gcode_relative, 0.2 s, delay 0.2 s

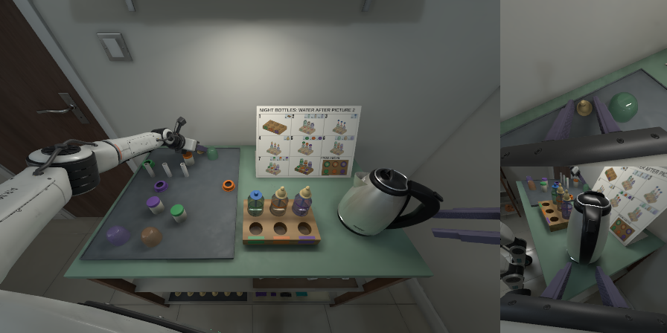R 470 -437 129, 28 67 -68, 92 -38 0, 55. L 758 407 31, 70 -9 -71, -12 -99 0, 44. Base. Head 12 44. Camera 150 17 554, 70 15 -69, 21 -98 0

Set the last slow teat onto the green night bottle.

T2 G91 G1 X0.0 Y0.0 Z0.0 A0.0 B0.0 C0.0 S22.8
